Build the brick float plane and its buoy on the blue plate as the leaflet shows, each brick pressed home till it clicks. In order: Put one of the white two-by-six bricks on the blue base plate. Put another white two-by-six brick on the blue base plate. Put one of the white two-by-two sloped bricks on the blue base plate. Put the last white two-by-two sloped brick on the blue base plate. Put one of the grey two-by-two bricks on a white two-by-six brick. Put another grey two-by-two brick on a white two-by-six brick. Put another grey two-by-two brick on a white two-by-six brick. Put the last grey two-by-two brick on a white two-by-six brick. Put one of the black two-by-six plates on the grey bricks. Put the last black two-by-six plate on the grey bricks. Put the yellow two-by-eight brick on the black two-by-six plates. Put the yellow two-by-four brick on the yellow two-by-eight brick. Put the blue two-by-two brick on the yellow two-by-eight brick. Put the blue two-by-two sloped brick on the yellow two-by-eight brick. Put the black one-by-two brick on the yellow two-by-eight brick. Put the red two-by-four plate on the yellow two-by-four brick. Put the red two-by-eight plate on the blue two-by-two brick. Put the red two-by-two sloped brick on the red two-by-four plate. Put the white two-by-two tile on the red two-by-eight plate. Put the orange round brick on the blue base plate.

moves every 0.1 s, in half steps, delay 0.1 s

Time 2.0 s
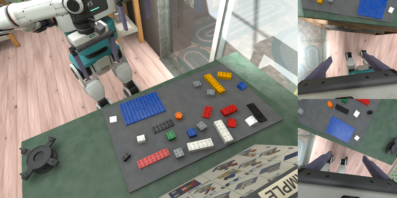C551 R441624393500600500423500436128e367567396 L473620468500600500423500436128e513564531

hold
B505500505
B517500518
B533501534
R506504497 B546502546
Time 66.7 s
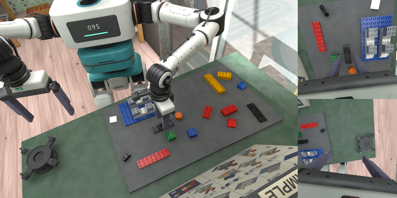C551 R406624339500600500401500487128e345567382 L497669355500600500459500591048e547594411

L500520500
L502540501
L502540501
L500528500
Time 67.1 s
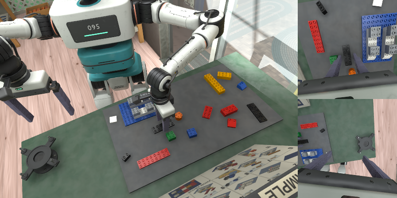C551 R406624339500600500401500487128e345567382 L497674355500600500459500591048e547596411

L498516499
L500508500500500500460
L500502500500500500460
L500500500500500500460
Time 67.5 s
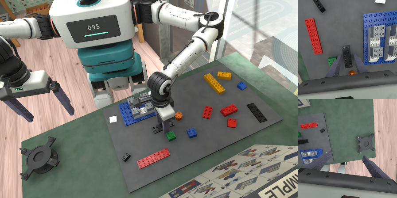C551 R406624339500600500401500487128e345567382 L497677355500600500459500591048e547598411

hold
L500500500500500500460
L500500500500500500490
L499496502500498500490
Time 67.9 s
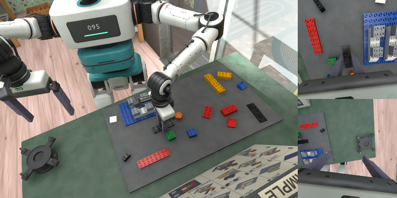C551 R406624339500600500401500487128e345567382 L497677355500600500459500591031e547598411

L489480508500486500490
L478456515500470500500e499474502
L459430528500446500500e494460499
L443414541500424500500e489454496
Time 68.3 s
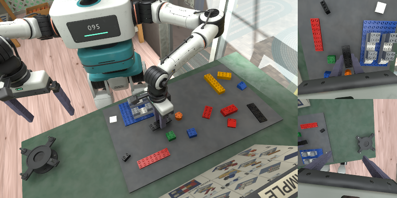C551 R406624339500600500401500487128e345567382 L494671358500600500444500583031e547595411

L435432547503414499500e484460491
L433464547502410501500
L433488547502410501500
L435498547502410501500
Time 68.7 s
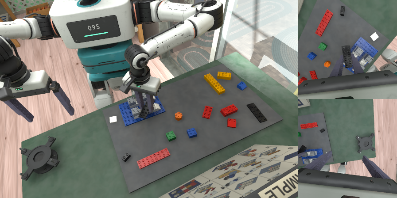C551 R406624339500600500401500487128e345567382 L480658368500600499405501532031e544587409

L436508545502414501500e471482477
L444518540501422503500
L462526527501446503500
L478528515502470501500
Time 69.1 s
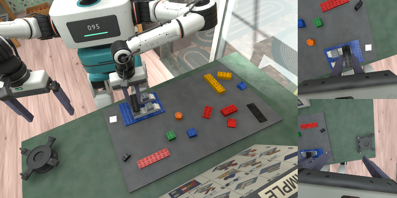C551 R406624339500600500401500487128e345567382 L467661377500600500404500473031e537583404

L492518507
L497506501499496502500
L500500500
L502500501500500500500
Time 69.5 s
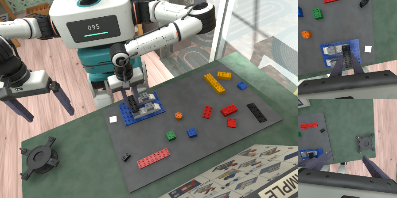C551 R406624339500600500401500487128e345567382 L465664378500600500407499464031e536585402

hold
hold
L501506498
L499510497
L498508499
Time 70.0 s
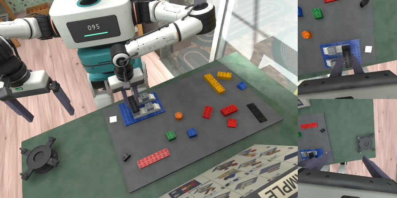C551 R406624339500600500401500487128e345567382 L466665378500600500406500465031e536585402

hold
L500504500
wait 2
L500518500
L500530500
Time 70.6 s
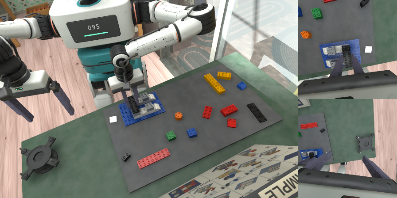C551 R406624339500600500401500487128e345567382 L465665378500600500407500464031e536586402

L500530500
hold
hold
hold
hold
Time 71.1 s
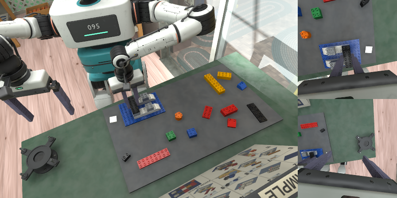C551 R406624339500600500401500487128e345567382 L465666378500600500407500464031e536586402

L500514500
L500502500500502500510
L500500500500502500508
hold
hold
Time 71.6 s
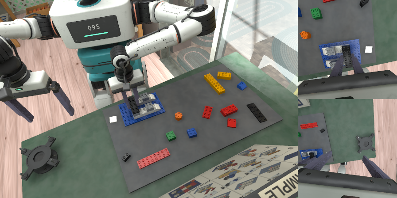C551 R406624339500600500401500487128e345567382 L465666378500600500406500465031e536586402

hold
hold
L500496500
L500482500
L502468501
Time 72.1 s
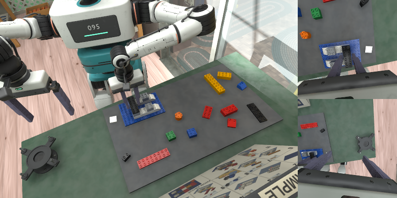C551 R406624339500600500401500487128e345567382 L465666378500600500406500465039e536586402

L504472500
L514486499
L549496495e534498530
L584498494e556506552
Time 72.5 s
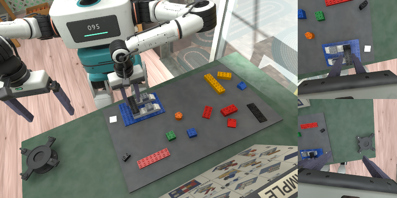C551 R406624339500600500401500487128e345567382 L467661378500600499406500465039e537584404

L610500492500502500500e569514570
L624502491e571518583
L631500490501502498500e563518585
L632500488501502498509e551518581
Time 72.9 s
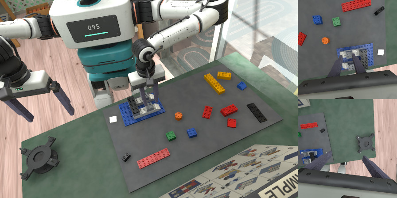C551 R406624339500600500401500487128e345567382 L489661376499600499406499466039e552587419

L632500488501502498500
L631500490501504498500
L629500489
L630500487499502497500
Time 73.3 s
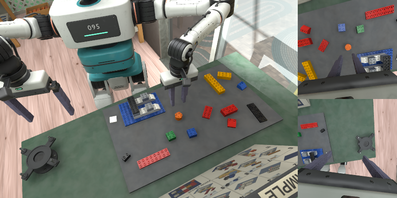C551 R406624339500600500401500487128e345567382 L518660374499600500405499468047e561591435

L632500488499502497500
L632502488e507502529
L630502487499502497500
L631498486499502497500
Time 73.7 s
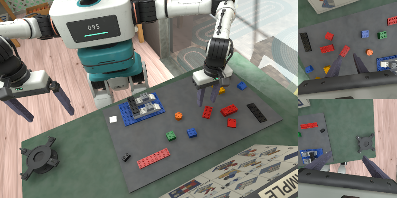C551 R406624339500600500401500487128e345567382 L547661371499600500405499470048e564594444

L632500488499502497500
L630504487499502497500
L629518487499502497500
L621534487499502497500
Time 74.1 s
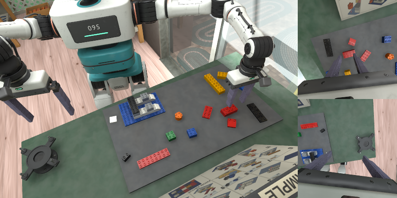C551 R406624339500600500401500487128e345567382 L575661369499600500404499471048e564595443

L594538488499502497500e484506450
L560532490
L530518491
hold
